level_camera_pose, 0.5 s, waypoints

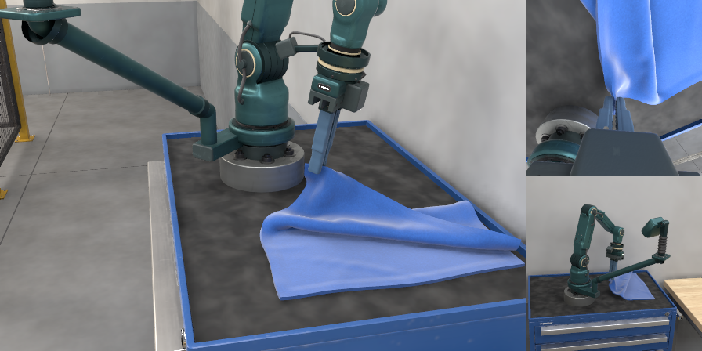R 79 306 758, -16 98 11, -52 1 -86, 4. Camera 391, 0 39 92, 100 0 0
R520576439484598511448501414004

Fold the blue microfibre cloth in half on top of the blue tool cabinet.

R515569414483599503487501401000
